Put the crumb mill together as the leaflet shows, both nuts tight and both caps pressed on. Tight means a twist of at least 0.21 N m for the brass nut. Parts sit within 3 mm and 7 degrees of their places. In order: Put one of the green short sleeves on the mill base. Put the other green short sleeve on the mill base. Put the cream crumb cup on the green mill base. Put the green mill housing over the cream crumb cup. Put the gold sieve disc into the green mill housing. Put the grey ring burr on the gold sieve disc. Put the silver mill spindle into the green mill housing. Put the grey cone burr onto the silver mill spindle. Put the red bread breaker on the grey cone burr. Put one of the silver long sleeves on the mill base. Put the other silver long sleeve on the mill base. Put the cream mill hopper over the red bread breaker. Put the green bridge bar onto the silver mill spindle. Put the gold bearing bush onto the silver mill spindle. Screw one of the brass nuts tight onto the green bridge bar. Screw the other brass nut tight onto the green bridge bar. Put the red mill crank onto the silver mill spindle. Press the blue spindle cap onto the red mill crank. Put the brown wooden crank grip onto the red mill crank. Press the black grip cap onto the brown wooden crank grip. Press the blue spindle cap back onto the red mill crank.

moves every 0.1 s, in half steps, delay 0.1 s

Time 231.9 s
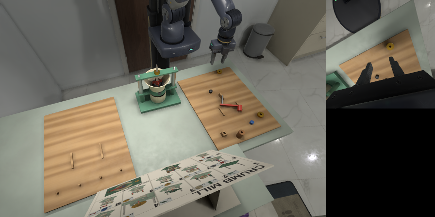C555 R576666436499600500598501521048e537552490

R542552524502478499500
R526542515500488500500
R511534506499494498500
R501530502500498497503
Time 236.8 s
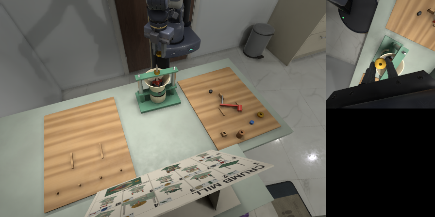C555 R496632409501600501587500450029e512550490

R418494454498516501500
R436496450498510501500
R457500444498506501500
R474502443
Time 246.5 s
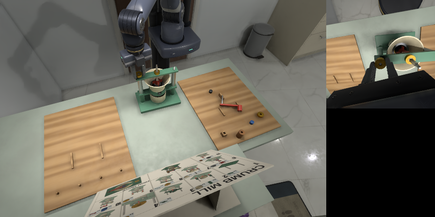C555 R477641387500600499591501541029e502563466

R498502501500566500500
R500502500500548500500
R500502500500526500500
hold
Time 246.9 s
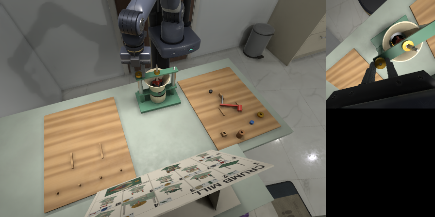C555 R477641387499600500600501498029e501563466

hold
R500502500500500500515
R500502500500500500511
hold
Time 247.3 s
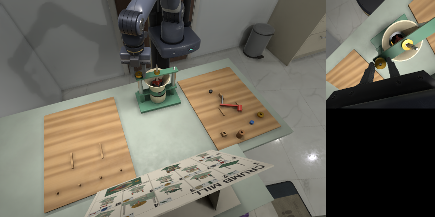C555 R476641387499600500600501497040e501564466

R500498503
hold
R501498504
R500498506499496498500
R500498506500478500500
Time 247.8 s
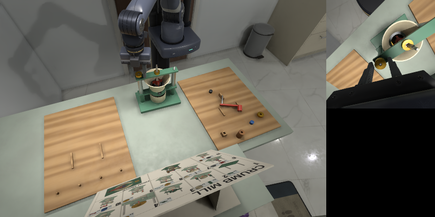C555 R477641387499600500600501497040e501563466

R500500503500454500500
R501500502500426500500
R500498500500404500500
R501498502500394500500
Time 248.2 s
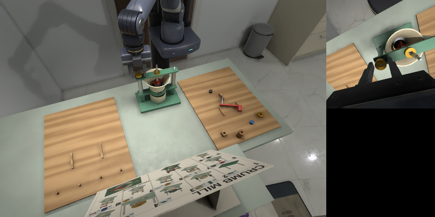C555 R476641388500600499595500530040e501563467

R501500502500394500500
R500498503500394500500
R500498503500392500500
R500498503500394500500
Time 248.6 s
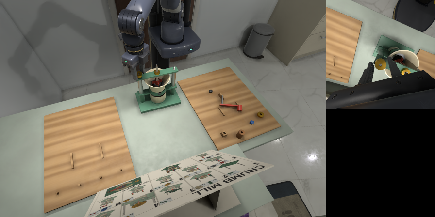C555 R477641388500600500534500594040e501563467

R500500503498394501500
R500500500498394501500
R500498500501394502500
R500498503501394502500
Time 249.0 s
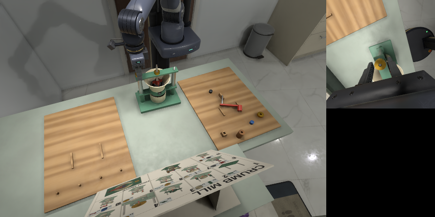C555 R476641388500600499455501589040e501563467

R500500503500394500500
R498500501500392500500
R500498500500394500500
R501498502500394500500
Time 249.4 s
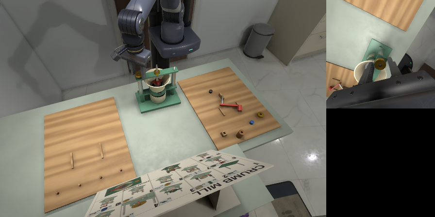C555 R476641388500600499408500539040e501563467

R500500503501394502500
R500500503500394503500
R501500502500394500500
R500498500500394500500
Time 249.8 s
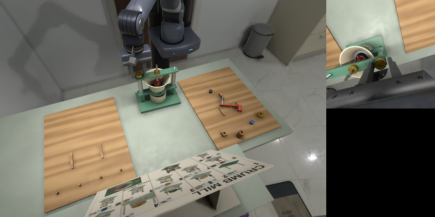C555 R476641388500600500409499460040e501563467

R500498500500394500500
R500498500500394500500
R500500500500394500500
R501500502498394501500
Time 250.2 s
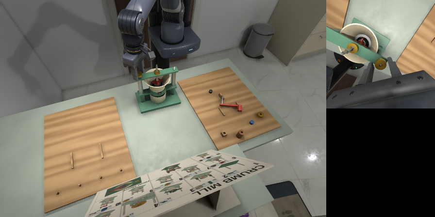C555 R476641387500600500476500403040e501563466

R501498502498394501500
R501498502500392500500
R500498503501398502500
R500498503498418501500
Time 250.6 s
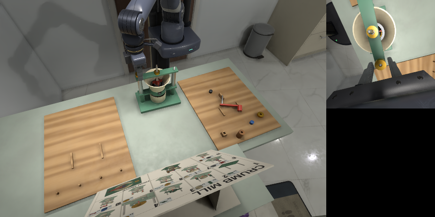C555 R477641387500600500546500411040e501563466

R500498503500442500500
R500498503500468500500
hold
hold
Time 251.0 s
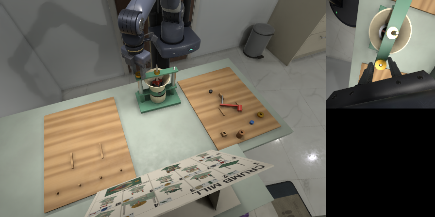C555 R477641388500600499581500442040e501563467

R500500500500500500496
hold
R500500503500500500496
R500498503500500500496
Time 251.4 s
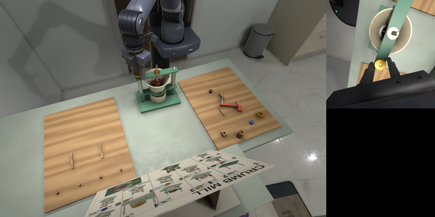C555 R477641388500600500581500442036e501563466

R501498502500500500496
R500498500500500500496
R498500501500500500496
hold
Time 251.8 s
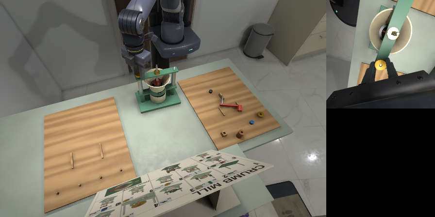C555 R477641388500600500581500442029e501563466

R500500500500504500500
R501498502500520500496
R501498502500540500500
R500498503500566500500
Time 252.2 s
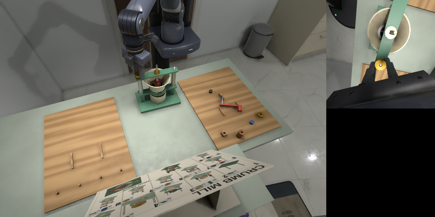C555 R477641388500600500574500433029e501563466

R500498503500584500500
R500498503500590500500
R500498503500592500500
R500498503500592500500
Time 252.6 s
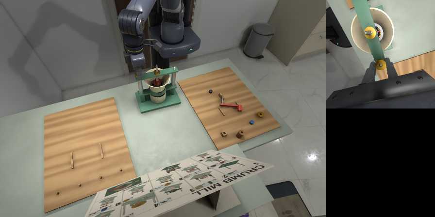C555 R477641388500600500520500402029e501563466

R500498503500592500500
R500498503500594500500
R500498503500592500500
R500498503500592500500
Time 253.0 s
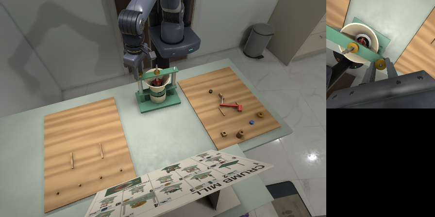C555 R477641387500600500451500413029e501563466

R501498504499592498500
R501498504499594498500
R501498504500594500500
R500498503500592500500
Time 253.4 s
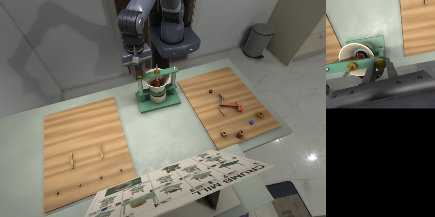C555 R477641388500600499406500466028e501563467

R500498503500592500500
R500498503500594500500
R500498503500592500506
R500498503500592500500
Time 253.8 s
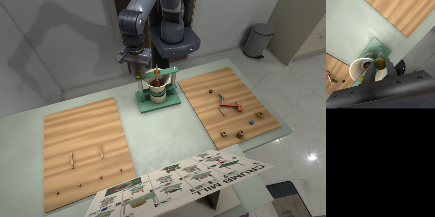C555 R476641388500600500406500535028e501563467

R500498503499594498500
R500498503499594498500
R498498501500592500500
R498498501500592500500
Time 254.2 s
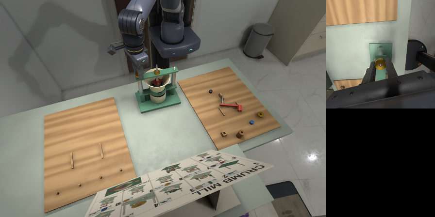C555 R477641388500600499452500588028e501563467

R500498503499592498500
R500498503499592498500
R500498503500594500506
R500498503500594500500
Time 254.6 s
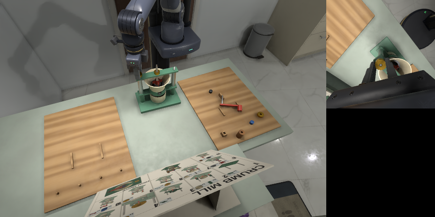C555 R476641388500600500530500595027e501563466

R500498503500592500500
R501498502500592500500
R501498502500592500500
R501498502500592500500
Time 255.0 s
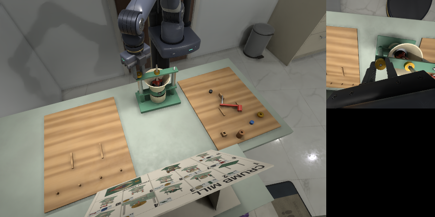C555 R476641388500600500585500553027e501563466

R501498502499590498500
R501498502499572498500
R501498502500552500500
R500498503500528500500
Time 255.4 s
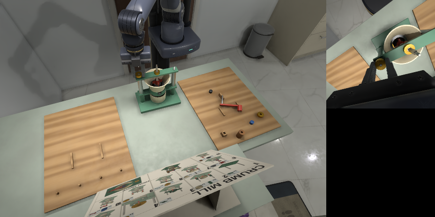C555 R477641388500600500600500505027e501563467

hold
R500498503500502500500
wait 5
R501496504
hold
hold
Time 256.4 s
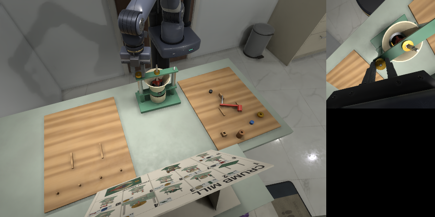C555 R477641388500600499600500497027e501563467

R501496504500500500515
R501496504500500500513
hold
hold
R500500500
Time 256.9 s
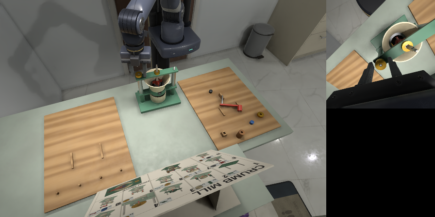C555 R477641388500600499600500497040e502563467

R500502500
R501502502500488500500
R501500502500466500500
R498498501500440500500
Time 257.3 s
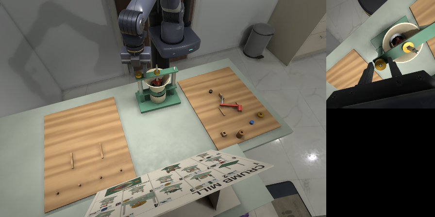C555 R477641388500600500600500504040e502563467

R498498501500414500500
R501498502500398500500
R501500502500394500500
R501500502500394500500
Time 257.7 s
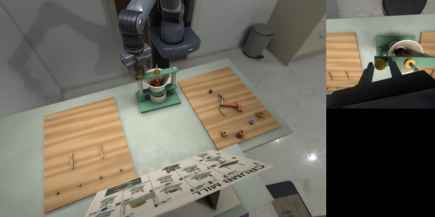C555 R477641388500600500576500565040e501563467

R498498501500392500500
R498498501500392500500
R500498503500394500500
R500498503498394501500
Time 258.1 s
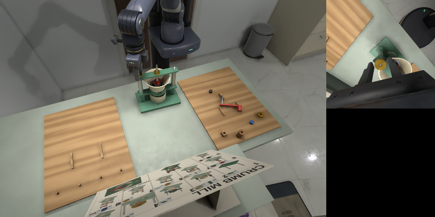C555 R477641388500600500504500600040e501563466

R501498502498396501500
R501500502501394502500
R501500502501394502500
R500500503500394500500
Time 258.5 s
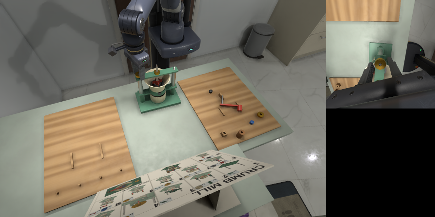C555 R477641388500600500431500572040e502563467

R500498503500394500500
R501498502500394500500
R501498502500394500500
R500500503501394502500
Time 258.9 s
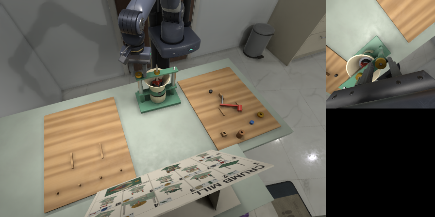C555 R477641388500600499400500499040e501563467

R498500501501394502500
R500498500500394500500
R501498502500394500500
R500498503498392501500
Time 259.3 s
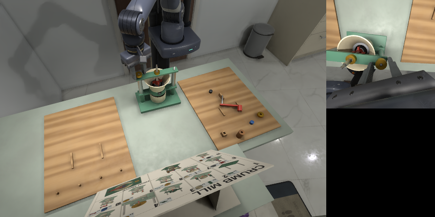C555 R477641388500600500432500427040e501563466

R500498500498394501500
R500498500500394500500
R501500502500396500500
R500500503500394500500
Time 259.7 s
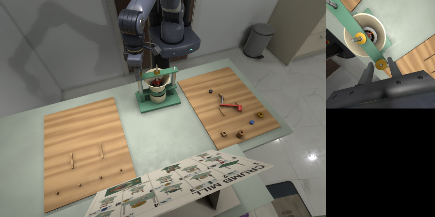C555 R477641388500600499517499401040e501563467

R500498503501394502500
R498498501500406500500
R500500500500428500500
R498500501498456501500
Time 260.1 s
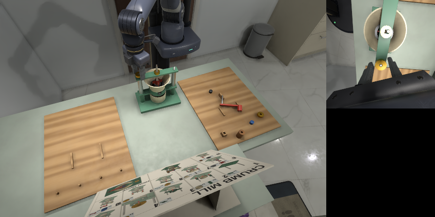C555 R477641388500600500572500431040e501563467

R501498502498482501500
R500498503500496500500
hold
R501498502500500500496
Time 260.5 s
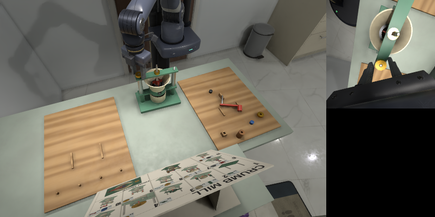C555 R477641388500600500581500442040e501563467

R501498502
R500498503500500500496
R498500501500500500496
R500500500500500500496
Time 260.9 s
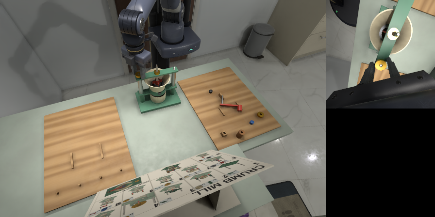C555 R477641388500600500581500442032e502563467

R501498502500500500496
R501498502500500500496
R500498503500500500496
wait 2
R500498503500512500500
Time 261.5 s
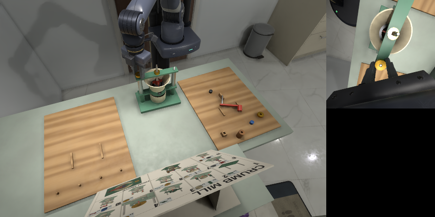C555 R477641388500600500581500442029e501563467

R500498503500530500500
R500498503500552500500
R498498501500574500506
R498500501499588498506
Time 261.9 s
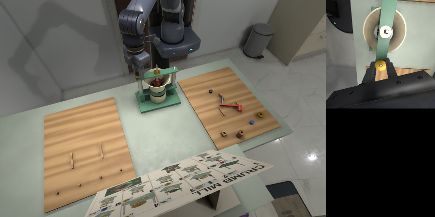C555 R477641388500600500560500420028e502563467

R498500501500592500500
R500498503500594500500
R498498504500594500500
R498498504500594500500
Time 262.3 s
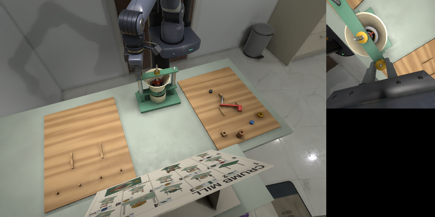C555 R477641388500600500494500400027e501563467

R498498504500594500500
R498498504500592500500
R498498504500592500500
R498498504500594500500
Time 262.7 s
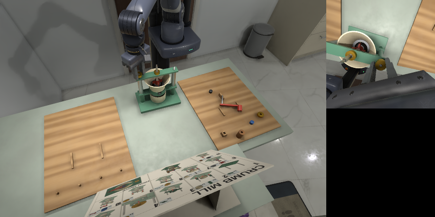C555 R477641387500600499430499428027e501563466

R500498506500592500500
R500498506500592500500
R501498507500594500500
R501498507500592500500
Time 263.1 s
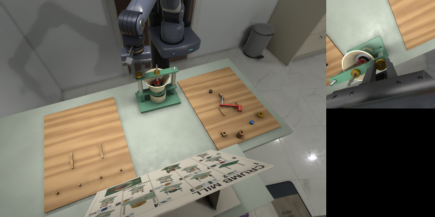C555 R477641387499600499400499491027e501563466

R501498507500594497500
R501498507500594497500
R501498507502592499500
R501498507502594499500
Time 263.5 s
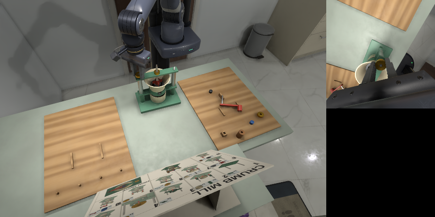C555 R476641387499600499424500565027e501563467

R501496507502592499500
R502496506500592497500
R502496506499594498500
R504496505500594500500
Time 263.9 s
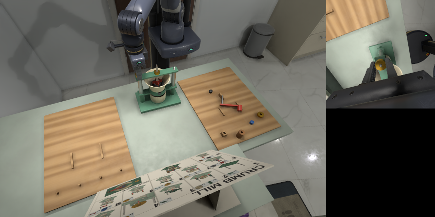C555 R476641387500600499476501597027e501563466

R504496505500594500500
R504496505499592498500
R504496505499592498500
R504496502499594498500
